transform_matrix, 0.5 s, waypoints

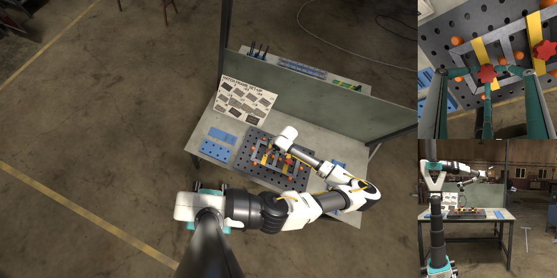R 400 -375 945, -1 1 -100, -94 -34 1, 38, tips 0 -26 198, 22 13 199, -22 13 199. Base. Camera 28 -6 2042, 36 4 -93, 11 -99 -1
matrix: 0.342 -0.940 -0.011 0.400 -0.940 -0.342 0.008 -0.375 -0.011 0.007 -1.000 0.945; gripper: 0.038; thumb: 0.000 -0.026 0.198; index: 0.022 0.013 0.199; middle: -0.022 0.013 0.199
base: 0.000 0.000 0.000

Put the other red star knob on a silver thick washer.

matrix: 0.342 -0.940 -0.005 0.400 -0.940 -0.342 0.008 -0.373 -0.009 0.002 -1.000 0.941; gripper: 0.024; thumb: 0.000 -0.009 0.194; index: -0.001 -0.001 0.190; middle: 0.002 0.000 0.190
base: 0.000 -0.001 0.000
